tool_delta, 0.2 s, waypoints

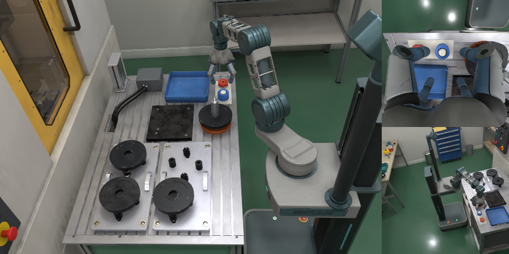R 55 1048 1399, 0 100 -1, -74 0 -67, 96, tips 0 -59 158, 56 0 158, 0 56 158, -57 0 158. Base. Camera 1203, -6 70 71, 100 9 0

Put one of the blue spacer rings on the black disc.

R497494529500499500497t500502499i497500499m500496499r503500499 B500500500
